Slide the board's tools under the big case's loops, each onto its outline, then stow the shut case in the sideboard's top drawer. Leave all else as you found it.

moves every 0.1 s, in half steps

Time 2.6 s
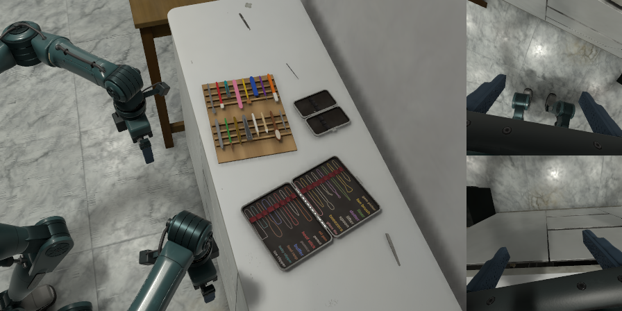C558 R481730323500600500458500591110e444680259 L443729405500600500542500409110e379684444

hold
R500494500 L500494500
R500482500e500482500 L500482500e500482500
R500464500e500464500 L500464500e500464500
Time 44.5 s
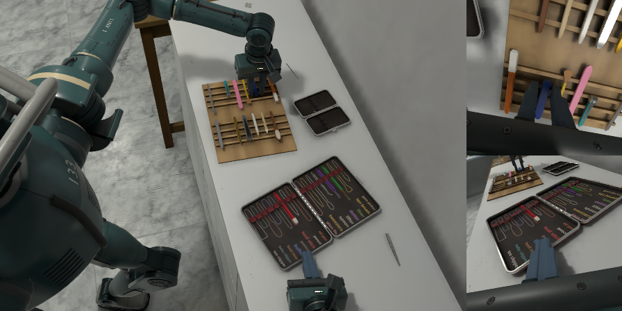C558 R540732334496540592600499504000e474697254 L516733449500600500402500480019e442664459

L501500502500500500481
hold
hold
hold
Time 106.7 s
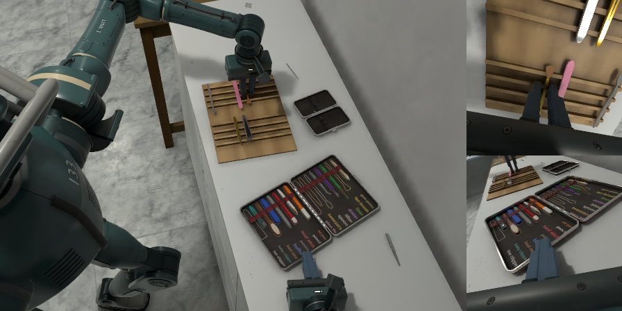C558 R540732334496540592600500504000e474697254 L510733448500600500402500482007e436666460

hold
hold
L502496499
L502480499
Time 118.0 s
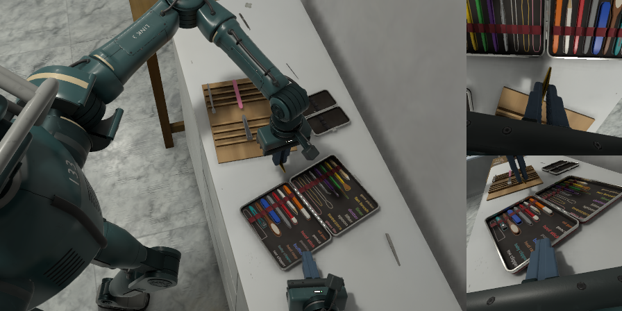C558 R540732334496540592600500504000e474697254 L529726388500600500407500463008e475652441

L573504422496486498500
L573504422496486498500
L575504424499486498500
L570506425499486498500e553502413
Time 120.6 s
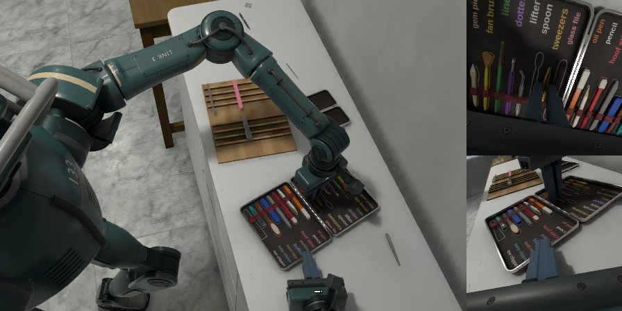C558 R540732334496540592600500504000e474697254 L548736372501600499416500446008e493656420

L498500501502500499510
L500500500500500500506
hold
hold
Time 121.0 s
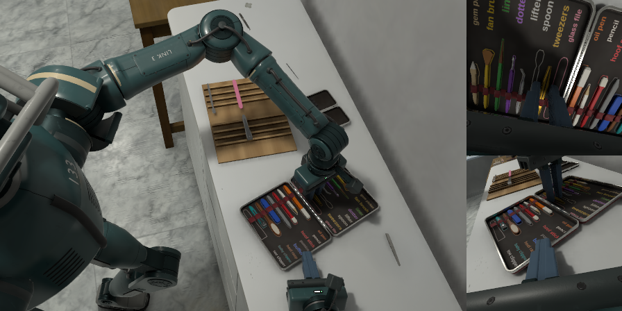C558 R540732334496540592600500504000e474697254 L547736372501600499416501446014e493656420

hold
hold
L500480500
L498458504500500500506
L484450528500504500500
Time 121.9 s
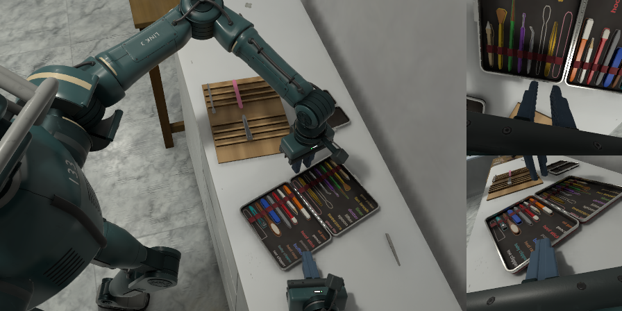C558 R540732334496540592600500504000e474697254 L539726388501600499412501453020e482652435

L446500593501512502500e429510571
L448500594501512502500e428516564
L449500593501514502500e421518559
L449502593501514502500e419522553
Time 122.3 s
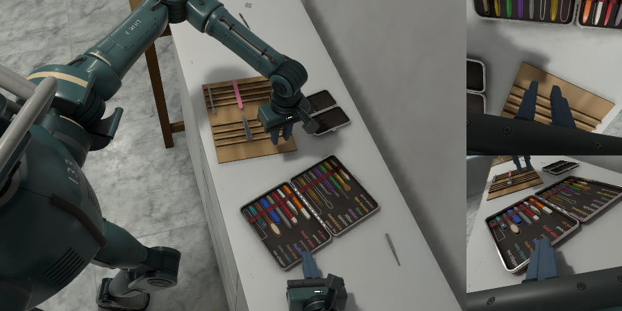C558 R540732334496540592600500504000e474697254 L527725407501600499408501461020e466654449

L449500593501512502500
L449498593501512502500
L446500593501512502500
L449500593501512502500
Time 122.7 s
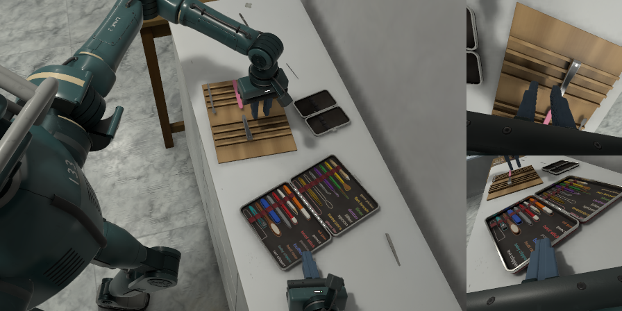C558 R540732334496540592600500504000e474697254 L516725426500600500405500470020e447661458

L449500593501514502500
L451502589501514502500
L456506579500510500500e434534507
L470518555500506500500e458526503
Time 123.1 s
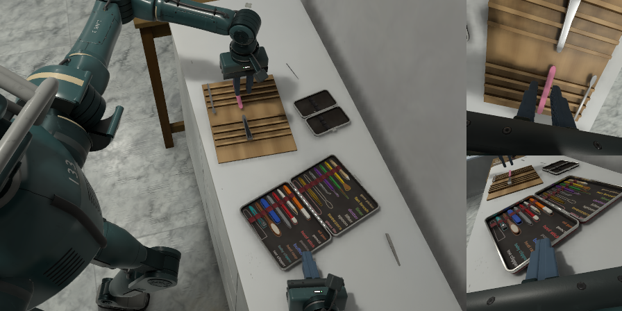C558 R540732334496540592600500504000e474697254 L506725445500600499402500479020e432668460

L484528528501504502500
L495522509
hold
hold
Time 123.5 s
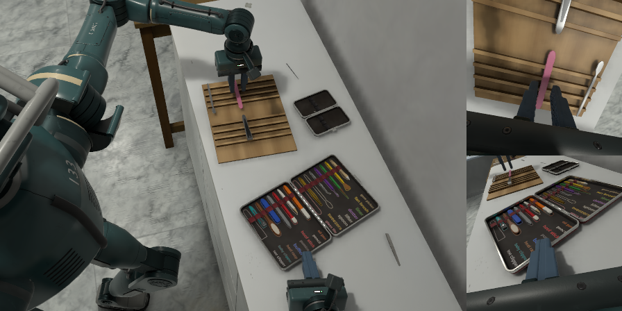C558 R540732334496540592600500504000e474697254 L503729448500600500402500480020e429670461

hold
L502510496
L502520496
L502522496
L502518496
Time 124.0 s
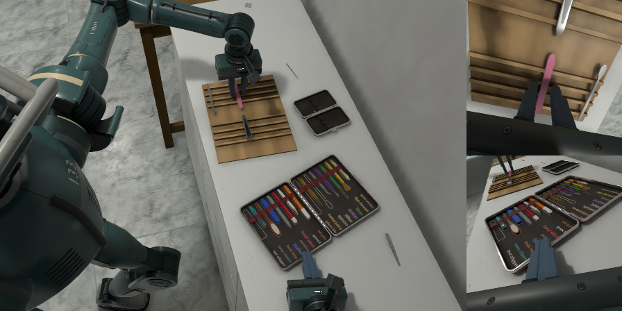C558 R540732334496540592600500504000e474697254 L503732448499600500402499480020e430669460

hold
L500504500
hold
L500500500499502498480
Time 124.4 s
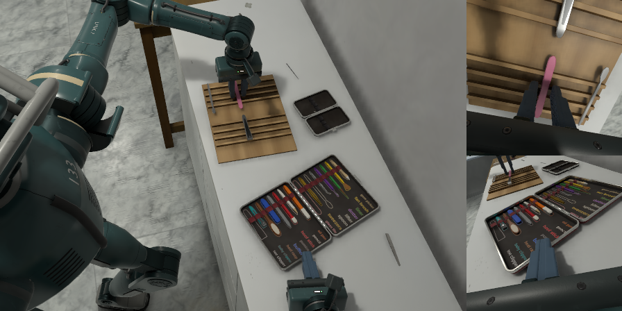C558 R540732334496540592600500504000e474697254 L503733447499600500402499480020e430669460

hold
L500500500500500500500
hold
hold
hold
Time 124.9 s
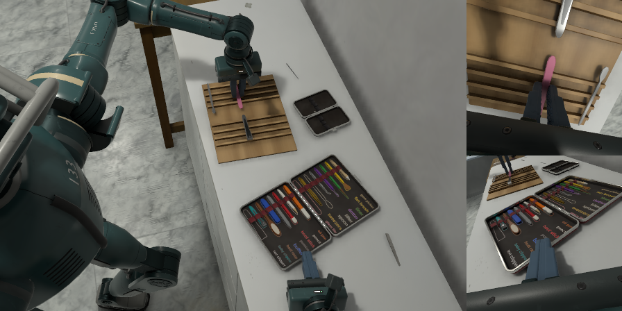C558 R540732334496540592600500504000e474697254 L503733447500600500402500481010e430669461

L502488499
L503464497
L515454475499496498500
L534464437495492497500
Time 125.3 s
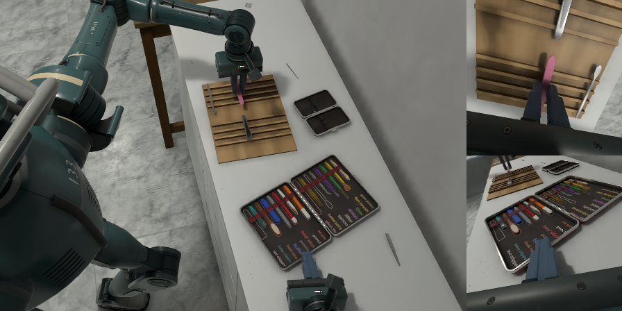C558 R540732334496540592600500504000e474697254 L504727445500600499402500480010e430669461

L549480408492490496500
L555492396490488498500
L555500393490488498500
L555500393489488496500
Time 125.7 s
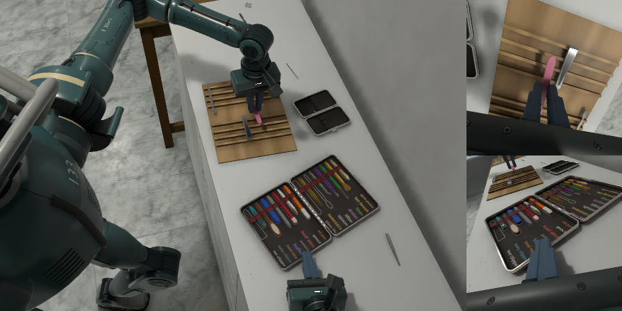C558 R540732334496540592600500504000e474697254 L515725425503600494404501472010e445662458

L556500395489488496500e580464468
L556498395491486495500
L556498395491486495500
L554500395490488498500
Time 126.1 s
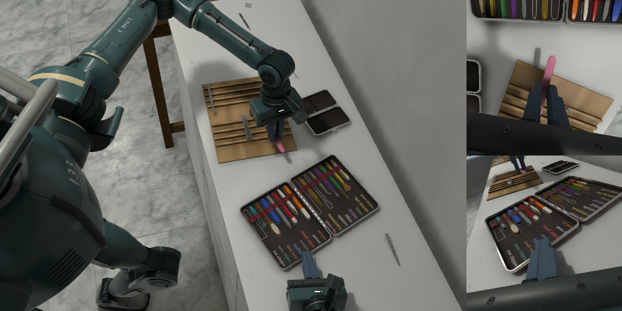C558 R540732334496540592600500504000e474697254 L527725403507599488407502463010e462655451

L558500396490488498500
L556498395491488495500e573482441
L556498395491488495500e568484437
L555498396491488495500e565488431
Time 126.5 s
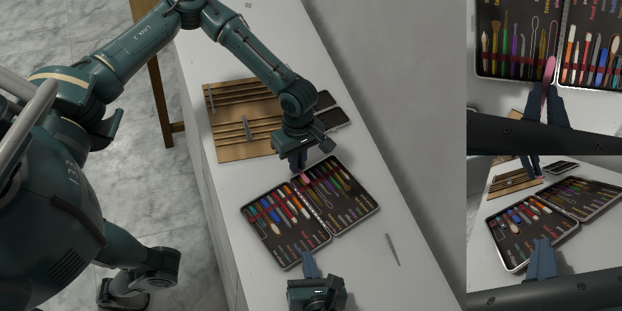C558 R540732334496540592600500504000e474697254 L539724381511598482411501454010e478652439

L553502400491488495500
L549508408492488496500
L537518431493492498500
L519534464496496498500
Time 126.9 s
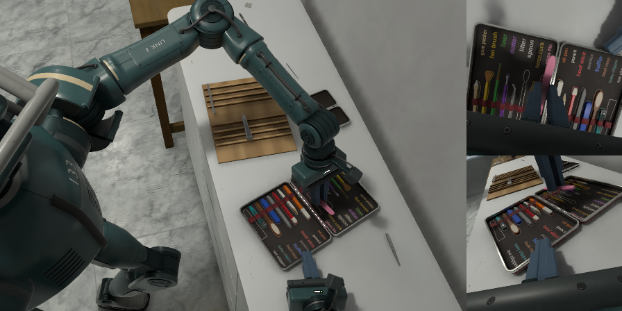C558 R540732334496540592600500504000e474697254 L549726362514596478415501448010e489652425

L508534491
L503520500
hold
hold
hold
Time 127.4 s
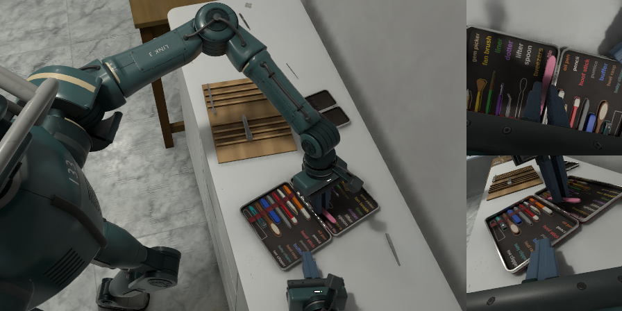C558 R540732334496540592600500504000e474697254 L550731360515596477415501447010e491655424

L497506505
L495512509
L493512513
L493506513
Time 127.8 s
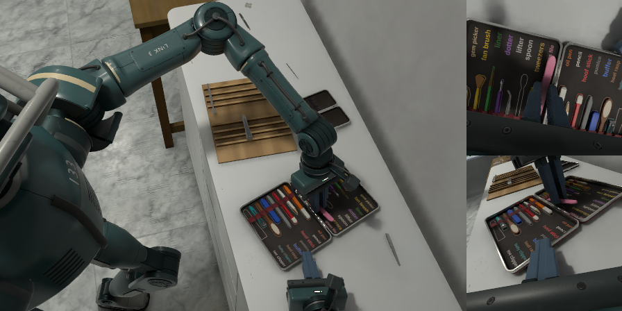C558 R540732334496540592600500504000e474697254 L549732362515596477415501447010e490655425

L491502515
L493500513
hold
L498500501500500500510
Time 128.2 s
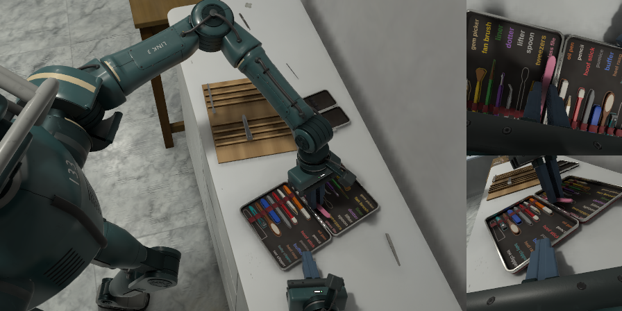C558 R540732334496540592600500504000e474697254 L548732364515596477415501447010e488655427

L500500500500500500506
hold
hold
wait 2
L511500486504500502484
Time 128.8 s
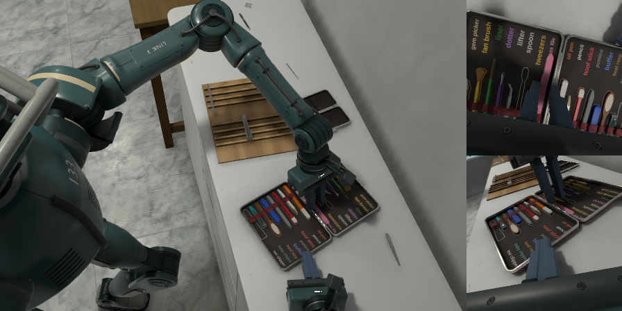C558 R540732334496540592600500504000e474697254 L547732364515596477415501447016e488655428

L522502470505500503500e526490456
L527502457505500503500e533494442
L530502458505498503500
L528500459505498503500
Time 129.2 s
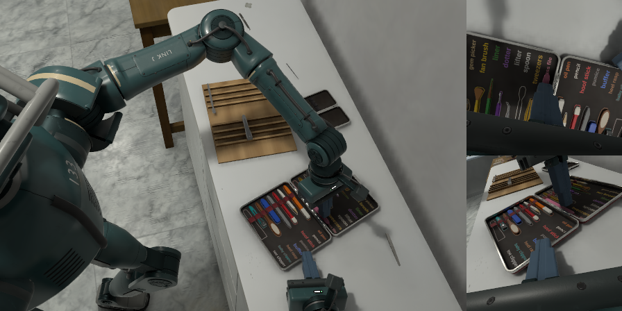C558 R540732334496540592600500504000e474697254 L553732357513597481415501447000e494655417

L525502464505500503500
L518502475
L513502484501500502500
L506512492
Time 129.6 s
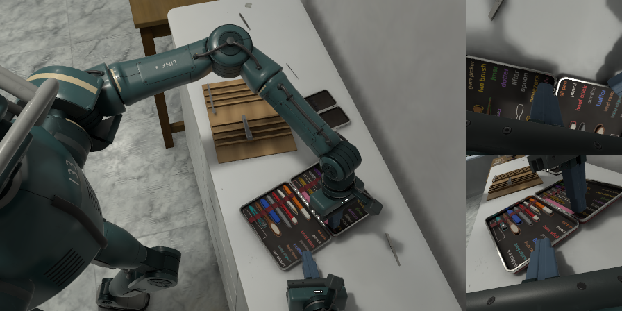C558 R540732334496540592600500504000e474697254 L557733351511598483415501447000e498656409

L502522496
L500520503
L498506507
L493502516
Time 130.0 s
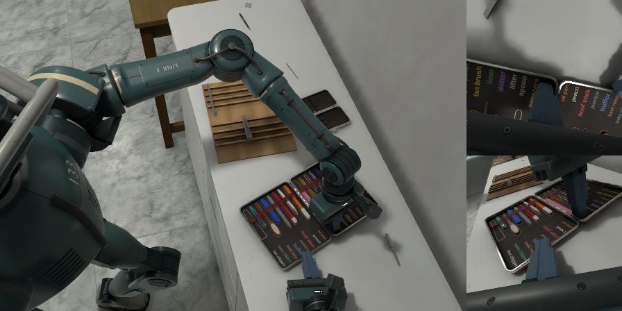C558 R540732334496540592600500504000e474697254 L557736351511598483415501447000e498658409

L488500523
L485500525
L485500525
L489500522
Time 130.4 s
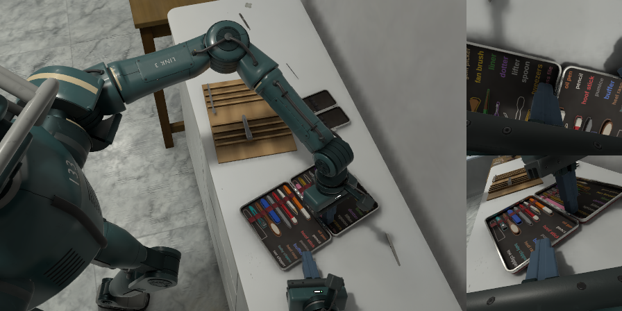C558 R540732334496540592600500504000e474697254 L554735356511598483415501447000e496657415

L493502516
hold
hold
hold
hold
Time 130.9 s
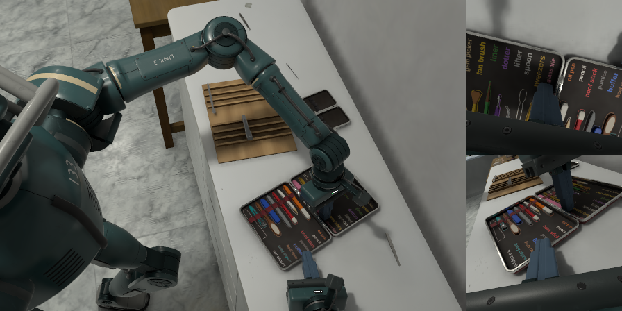C558 R540732334496540592600500504000e474697254 L553736358511598483415501447000e495657417

hold
hold
L500502500
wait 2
L500478497
L498456501501500502514e494472505
L479450528503504500500e480466532
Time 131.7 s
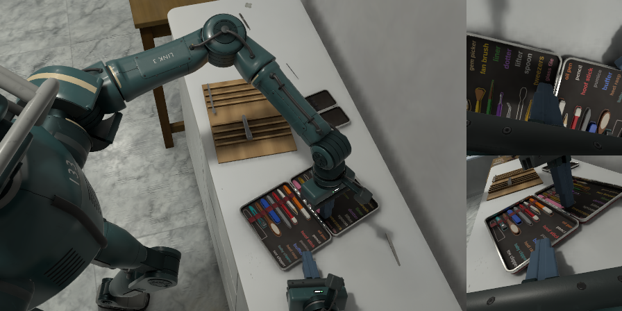C558 R540732334496540592600500504000e474697254 L552731358511598483415500447002e494654417

L455462559504508502500e462470562
L439478583505510503500
L433490588505510503500
L428500592507510502500
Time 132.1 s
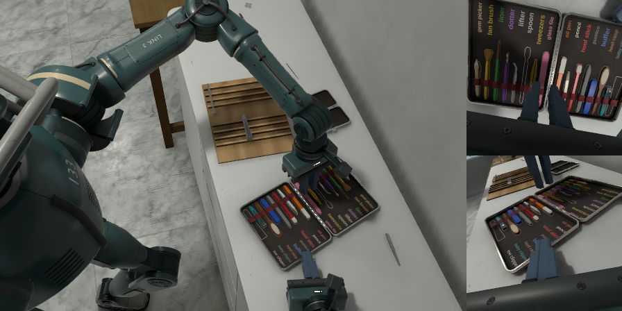C558 R540732334496540592600500504000e474697254 L541726373509599486412501452014e484650432

L429502594507512502500
L429500596505512503500
L429500596505512503500e415516569
L429500594507512502500e411526562
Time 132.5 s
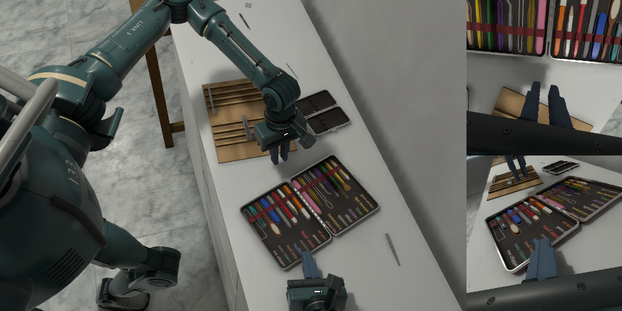C558 R540732334496540592600500504000e474697254 L525725393507599490409502460014e467653448

L431500592508512504500e407540557
L430500595508510504500
L429502596507510505500
L429500594505512503500
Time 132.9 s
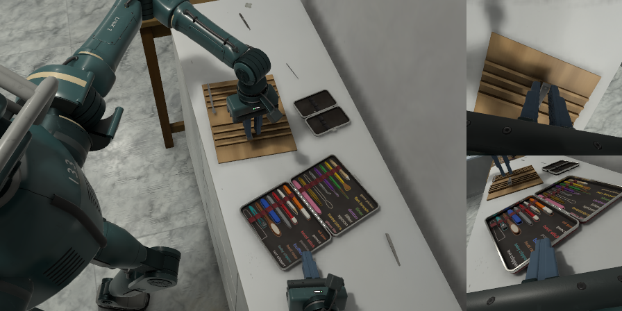C558 R540732334496540592600500504000e474697254 L512725410504600493406502466014e446661458

L430500595507512502500e393548520
L429500596507512502500e391554511
L430500595508512504500e399550502
L432502591507510505500e408540495
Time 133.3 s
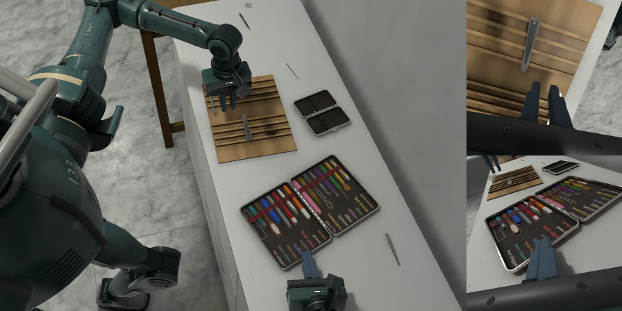C558 R540732334496540592600500504000e474697254 L495725432502600498403502476014e424672460

L437506585507510505500e420532490
L457518558
L478526533503504500500
L494520512
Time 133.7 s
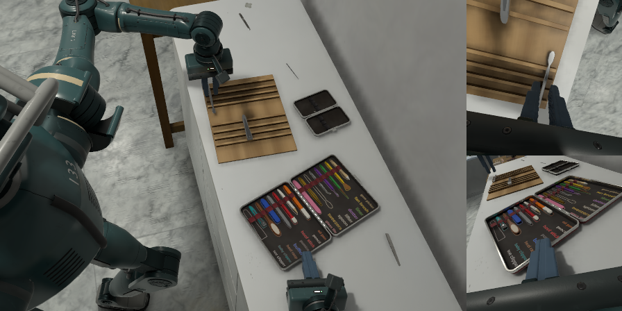C558 R540732334496540592600500504000e474697254 L485728444501600500402501481014e411677458

L498510504
L500502500
hold
hold
hold
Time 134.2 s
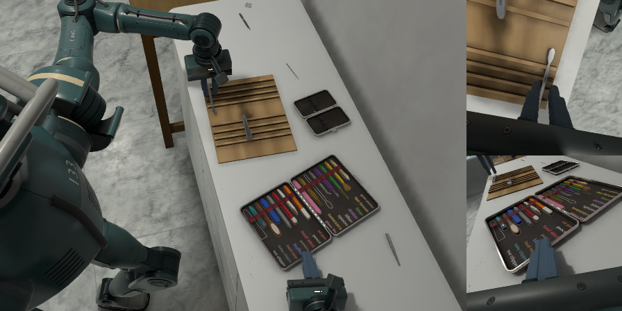C558 R540732334496540592600500504000e474697254 L485729445501600501402501481014e410677458

L502510496
L503520495500498500500
L503522495
L502516496498498501500
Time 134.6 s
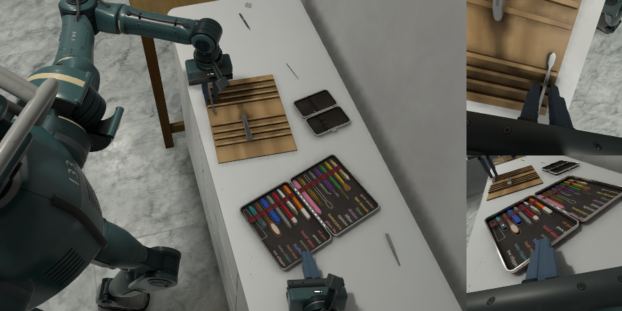C558 R540732334496540592600500504000e474697254 L485733444501600500402501480014e411676458

L502510499
hold
hold
L500500500500500500486
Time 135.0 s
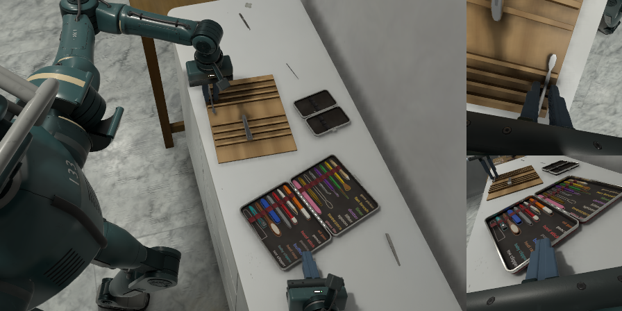C558 R540732334496540592600500504000e474697254 L486733444500600500402500480014e411676459

hold
hold
hold
L500496500
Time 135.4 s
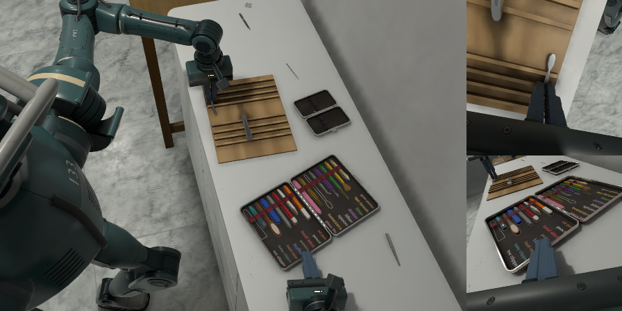C558 R540732334496540592600500504000e474697254 L485733444500600500402500480004e411676459

L502476499
L508458491
L532460464499496498500e541494506
L556472436497492500500
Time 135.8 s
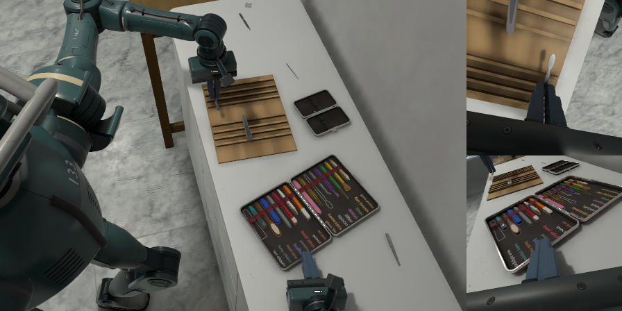C558 R540732334496540592600500504000e474697254 L490726439501600499403501478004e414675459

L572486418497490500500
L576498415496490498500
L577502414495488497500
L579502413495488497500
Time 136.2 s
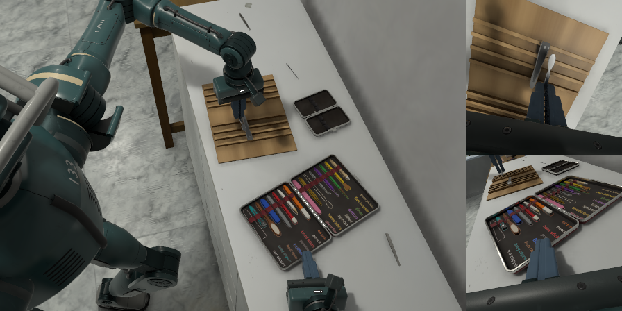C558 R540732334496540592600500504000e474697254 L506725421502600497405501470004e436666460

L579502413496490498500
L577502414496490498500
L577502414495488497500e601458454
L579502413495488497500
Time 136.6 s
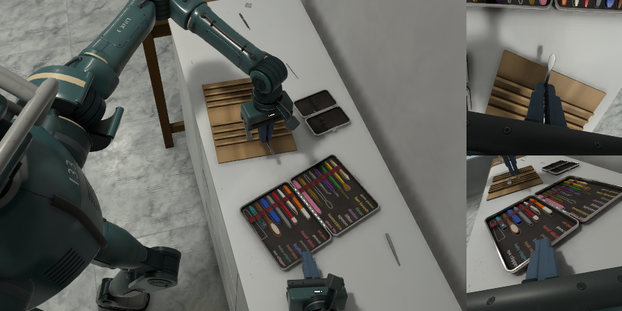C558 R540732334496540592600500504000e474697254 L522726403504600495407501462004e459657453

L577500414496490498500
L576502413496490498500
L579502413495488497500
L577502417495488497500
